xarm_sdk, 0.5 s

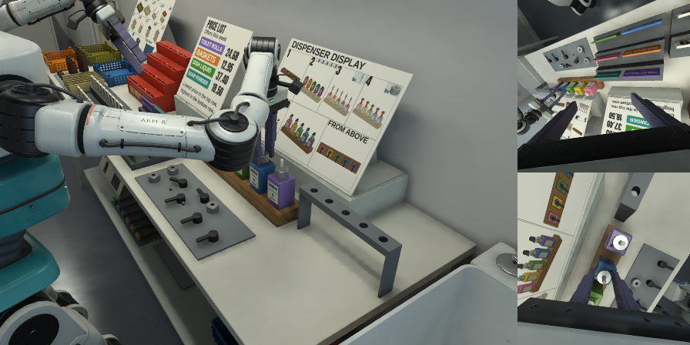R 528 -312 949, 0 1 -100, -100 1 0, 41. L 540 174 1090, 21 -60 -77, 41 77 -48, 128. Base. Camera -177 -895 1445, 66 55 -51, 64 -77 0
right.set_servo_cartesian([528.5, -312.2, 949.4, 179.7, 0.4, -90.7])
right.set_gripper_position(271)
left.set_servo_cartesian([539.7, 173.7, 1090.2, -148.1, 24.3, 166.1])
left.set_gripper_position(850)
base.move(0.0, 0.0, 0.0)

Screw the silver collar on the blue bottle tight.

right.set_servo_cartesian([529.1, -311.9, 949.5, 180.2, 0.4, -30.2])
left.set_servo_cartesian([539.7, 173.7, 1090.2, -148.2, 24.3, 166.1])
base.move(-0.1, 0.1, 0.0)
